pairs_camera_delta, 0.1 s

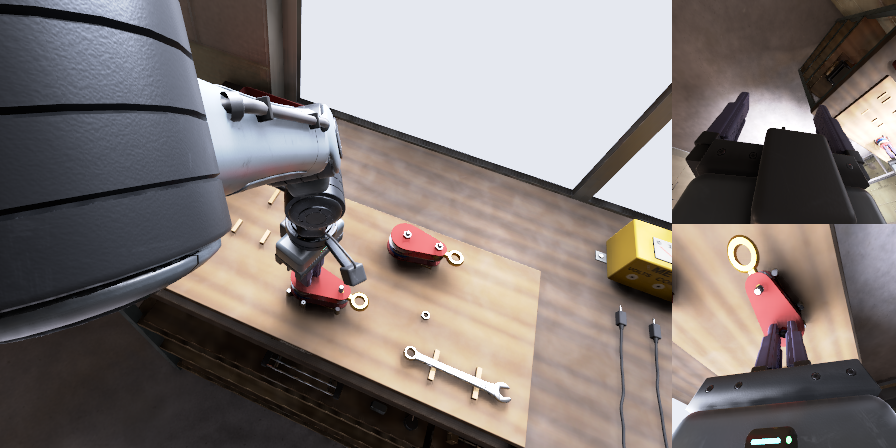R -46 80 621, -9 56 82, -63 60 -49, 12. L -677 -347 517, -9 57 82, 99 1 10, 94. Camera 632, 9 -57 -82

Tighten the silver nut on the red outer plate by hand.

R: position x=+0 y=+0 z=+0 rotation rx=-1.7 ry=+11.1 rz=+15.9 grip=-3
